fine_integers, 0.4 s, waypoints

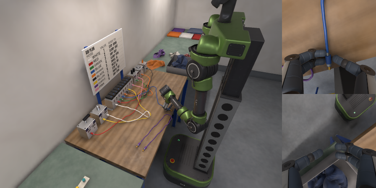R 154 -622 103, -14 10 -98, 57 82 0, 27, tips 0 -22 129, 12 21 131, -12 21 130. L 278 10 1, 4 6 -100, -48 -87 -7, 14, tips 0 16 129, 12 -14 130, -12 -15 130. Base. Camera 55 1011 969, 34 -71 -62, -91 -41 -3
15404,-62229,10300,-8939,-28356,-813,2651,0,-2225,12942,1151,2141,13094,-1151,2131,13032,27755,1049,145,-29795,7649,-340,1374,0,1634,12907,1151,-1429,12954,-1152,-1471,13022,0,0,0

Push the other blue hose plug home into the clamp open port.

15429,-62256,10289,-8936,-28351,-832,2728,0,-2243,12911,1151,2132,13102,-1151,2157,13044,27573,1129,525,-30758,7897,54,2743,0,2371,12939,1151,-1938,12951,-1151,-1970,13022,-4,11,2
